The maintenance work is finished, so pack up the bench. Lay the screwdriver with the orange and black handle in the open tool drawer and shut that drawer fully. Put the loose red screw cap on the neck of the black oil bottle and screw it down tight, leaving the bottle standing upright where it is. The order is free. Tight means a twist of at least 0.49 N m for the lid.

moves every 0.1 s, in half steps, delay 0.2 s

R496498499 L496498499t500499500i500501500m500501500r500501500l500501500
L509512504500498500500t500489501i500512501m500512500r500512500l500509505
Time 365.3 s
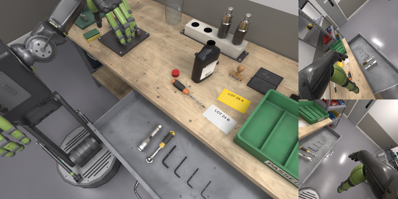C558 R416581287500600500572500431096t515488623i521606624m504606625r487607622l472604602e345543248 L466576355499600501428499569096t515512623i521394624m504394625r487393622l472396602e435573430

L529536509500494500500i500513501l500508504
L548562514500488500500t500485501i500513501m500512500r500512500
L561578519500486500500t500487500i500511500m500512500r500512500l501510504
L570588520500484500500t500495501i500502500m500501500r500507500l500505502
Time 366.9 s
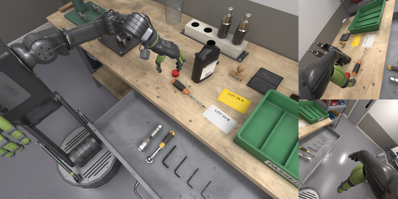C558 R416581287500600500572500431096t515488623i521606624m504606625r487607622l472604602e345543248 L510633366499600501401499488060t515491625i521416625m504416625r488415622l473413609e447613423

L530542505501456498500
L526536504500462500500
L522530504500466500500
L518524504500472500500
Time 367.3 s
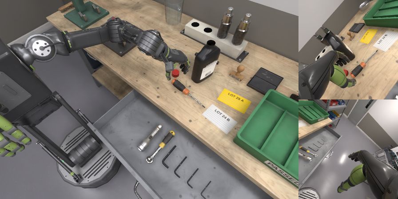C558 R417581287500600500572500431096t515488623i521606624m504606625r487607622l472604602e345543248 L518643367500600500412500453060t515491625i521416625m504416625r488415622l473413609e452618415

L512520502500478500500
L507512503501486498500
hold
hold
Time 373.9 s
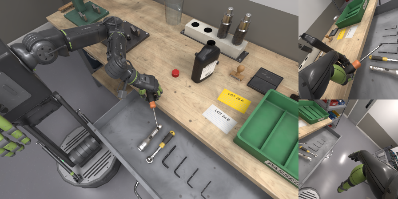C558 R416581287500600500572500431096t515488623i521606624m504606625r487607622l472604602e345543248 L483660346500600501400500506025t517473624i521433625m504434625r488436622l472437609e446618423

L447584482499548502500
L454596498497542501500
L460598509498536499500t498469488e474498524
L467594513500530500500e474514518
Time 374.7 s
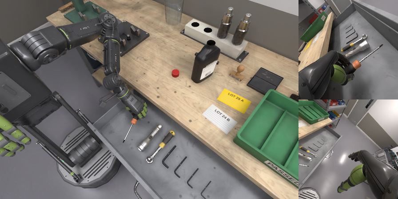C558 R416581287500600500572500431096t515488623i521606624m504606625r487607622l472604602e345543248 L466695345500600501417499556025t516474624i521433625m504434625r488436622l472437609e436623431

L498538499
L498520499
hold
hold
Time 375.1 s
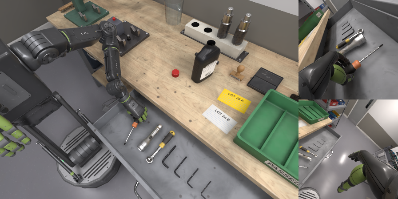C558 R416581287500600500572500431096t515488623i521606624m504606625r487607622l472604602e345543248 L466703345500600500418500557025t516474624i521433625m504434625r488436622l472437609e433629430

hold
L500498500
L500504500
L499508497
L499508497
L498508499
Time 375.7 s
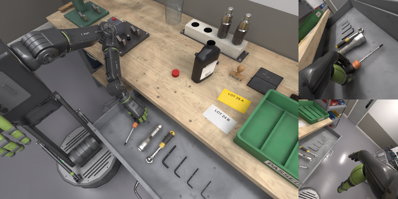C558 R416581287500600500572500431096t515488623i521606624m504606625r487607622l472604602e345543248 L466705345500600500417500557025t516474624i521433625m504434625r488436622l472437609e432631430

L497510501
L498510499
L498510499
L497496501
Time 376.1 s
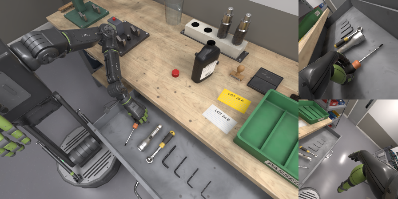C558 R416581287500600500572500431096t515488623i521606624m504606625r487607622l472604602e345543248 L466707345500600500418500557025t516474624i521433625m504434625r488436622l472437609e431633430

L497496501
hold
hold
hold
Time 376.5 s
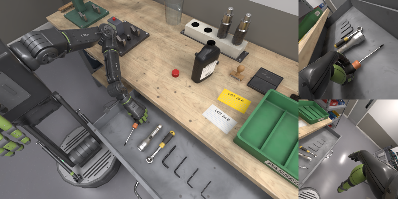C558 R416581287500600500572500431096t515488623i521606624m504606625r487607622l472604602e345543248 L466707345500600500417500557025t516474624i521434625m504434625r488436622l472437609e431633430

hold
Lt499484496i500508498m500505499r500503499
Lt500501500i500501500m500501500r500501500
Lt500502500i500498500m500498500r500498500l500498500
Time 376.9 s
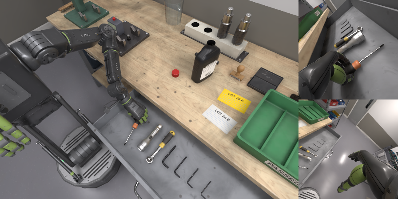C558 R416581287500600500572500431096t515488623i521606624m504606625r487607622l472604602e345543248 L466707345500600500418500557025t516474624i521434625m505434625r488436622l472437609e431633430

Lt500503500i500496500m500496500r500495500l500495500
Lt500509499i500489500m500491499r500489500l500488501
Lt499514499i500485500m500486499r500489500l499485501
Lt499509500i500491500m500490500r500489500l500486500
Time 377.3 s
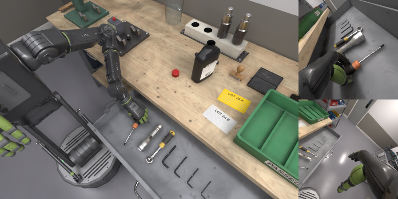C558 R416581287500600500572500431096t515488623i521606624m504606625r487607622l472604602e345543248 L466707345500600500418500557032t516477624i521431625m504431625r488432622l472434609e431633430

hold
Lt500499500l501496499
hold
Lt500499500
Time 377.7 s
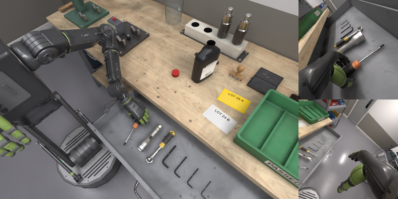C558 R416581287500600500572500431096t515488623i521606624m504606625r487607622l472604602e345543248 L466707345500600500418500557054t515488624i521420625m504420625r488420622l472418610e431633430

hold
L498484499
L498460495
L497436486501498498500
L496418471501496498500
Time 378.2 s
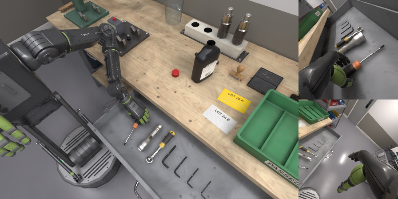C558 R416581287500600500572500431096t515488623i521606624m504606625r487607622l472604602e345543248 L466705345500600500417500556052t515487624i521420625m504420625r488420622l472417609e432632430

L497418450501490496500e514536469
L498432426500484494500e504598433
L495442406500482494500e508622392
L495442393501480492500
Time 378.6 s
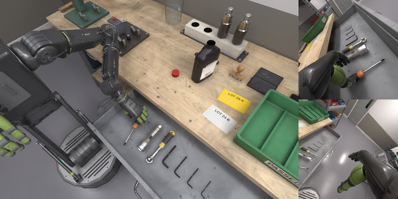C558 R416581287500600500572500431096t515488623i521606624m504606625r487607622l472604602e345542248 L466689337502600500414502552052t515487624i521420625m504420625r488420622l472417609e435632427

L488444389502478490500
L475450390500476489500
L456456396496476492500
L435466405491478501500
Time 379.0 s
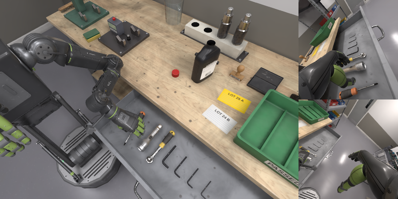C558 R417581287500600500572500431096t515488623i521606624m504606625r487607622l472604602e345543248 L465677314509600501408507538052t515487624i521420625m504420625r488420622l472417609e438655399

L426476419487482506500e448542378
L440488450492486505500e400560403
L455498472494490504500e401550435
L460504481496492505500e422532458
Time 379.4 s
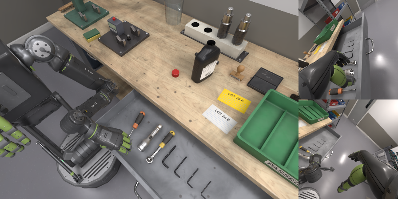C558 R416581287500600500572500431096t515488623i521606624m504606625r487607622l472604602e345542248 L452671294508600496403509523052t515487624i521420625m504420625r488420622l472417609e434665368

L463502480495494502500e439520464
L462502477495494502500e442514467
L446520467495490502500e440512473
L429546456494484504500e435512480
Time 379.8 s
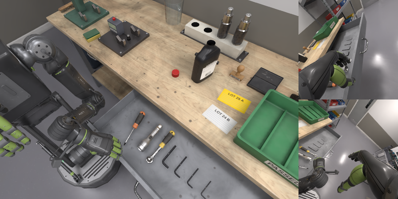C558 R416581287500600500572500431096t515488623i521606624m504606625r487607622l472604602e345542248 L442671289506600493402507516052t515487624i521420625m504420625r488420622l472417609e412673355

L434570460500486500500e443512493
L453584472507492494500e459510506
L472586483509496493500e474508512
L485580490508498495500e482506513
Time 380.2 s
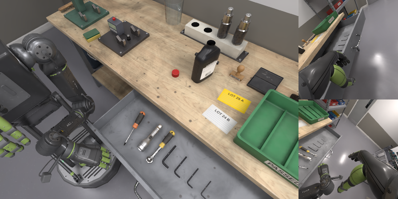C558 R416581287500600500572500431096t515488623i521606624m504606625r487607622l472604602e345542248 L430682281506600492401507508052t515487624i521420625m504420625r488420622l472417609e402675352

L491568495508498496500e488504508
L493556497505498498500
L494534498
hold
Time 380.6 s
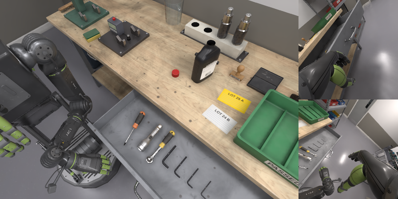C558 R416581287500600500572500431096t515488623i521606624m504606625r487607622l472604602e345542248 L427700279510599499401510506052t515487624i521420625m504420625r488420622l472417609e397677355

L499498502500500500500
hold
hold
hold
hold
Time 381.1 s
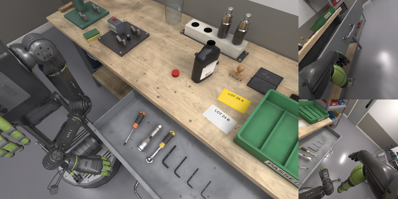C558 R416581287500600500572500431096t515488623i521606624m504606625r487607622l472604602e345542248 L427702279510599500401510506052t515487624i521420625m504420625r488420622l472417609e397677355

L502500501
hold
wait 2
L508494514
L516492525
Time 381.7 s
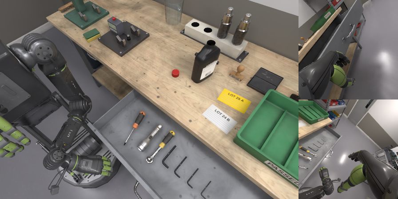C558 R416581287500600500572500431096t515488623i521606624m504606625r487607622l472604602e345542248 L427702279510599500401510506052t515487624i521420625m504420625r488420622l472417609e397677355

L522496532
L525498531
L529498532501498498500
L534498534501494498500
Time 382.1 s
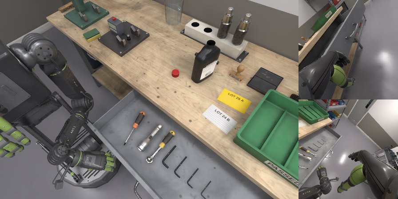C558 R416581287500600500572500431096t515488623i521606624m504606625r487607622l472604602e345542248 L432702285510599499401510506052t515487624i521420625m504420625r488420622l472417609e399677360

L547498545499488497500e523500530
L557500553498484495500l496497500
R502498507 L572504570501480481500r499499499l495496500
L582508582502476467500
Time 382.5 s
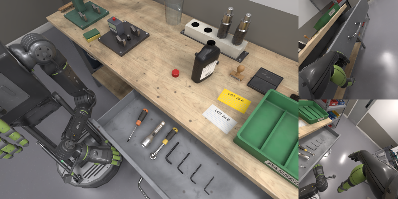C558 R416581286500600500572500431096t515488623i521606624m504606625r487607622l472604602e345543248 L438702290512599500401512501052t515487624i521420625m504420625r488420622l476419609e402678364

L590510591505474459500l494496499e524494562
L590510589505474457500r499497500l493496499e528490557
L589512587507474458500r499497500l493495499e526490546
L588512584507474458500e523490534
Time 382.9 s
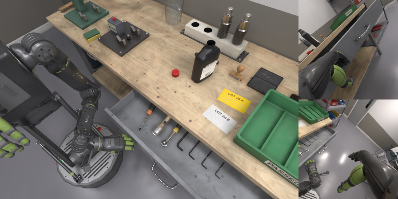C558 R416581287500600500572500431096t515488623i521606624m504606625r487607622l472604602e345542248 L456704306535594506407535487052t515487624i521420625m504420625r488421621l475419609e406677374

L588512584512474457500e525490524
R499498502 L586510584513476460500e528490517
L584506583509482471500r499497501l495496500
L578502583504490484500
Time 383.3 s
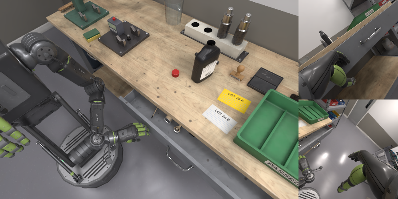C558 R416581286500600500572500431096t515488623i521606624m504606625r487607622l472604602e345542248 L476706323559578520426563476052t515487624i521420625m504420625r488420621l473418609e411675381

L566498574r499496501l495495500
L554498561501498496500l495496499
L540496547
L531496537
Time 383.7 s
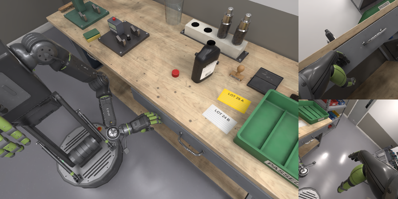C558 R416581287500600500572500431096t515488623i521606624m504606625r487607622l472604602e345543248 L491707338565571527434571474052t515487624i521420625m504420625r487419622l471416609e417672388

L518496522
L507496511l497498500
L500498504l498499500
hold
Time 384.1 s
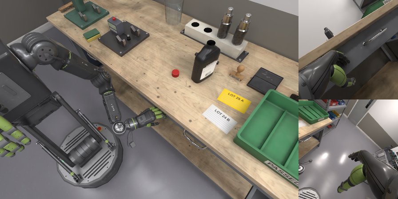C558 R416581287500600500572500431096t515488623i521606624m504606625r487607622l472604602e345543248 L496707344566570527435571474052t515487624i521420625m504420625r487418622l469416609e419670392

Ll499499500
L504498506r500499500l499500500
L507498509l500500501
L510498512
L510500514r500498500l500499500e510492512
L510500512
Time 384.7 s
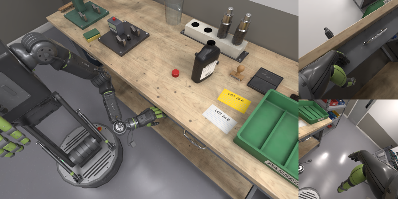C558 R416581287500600500572500431096t515488623i521606624m504606625r487607622l472604602e345543248 L497706344566570528435571474052t515487624i521420625m504420625r487419622l470417610e419670392

L507500509l502500499
L505498508497500501500r500501500
L504496508
L504496508
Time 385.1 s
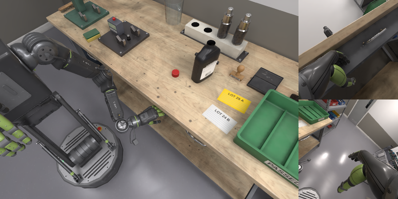C558 R417581287500600500572500431096t515488623i521606624m504606625r487607622l472604602e345543248 L500707347566570527435571473052t515487624i521420625m504420625r487418622l471417609e421669394

L505498508
L508498512
L510500512
L498500499
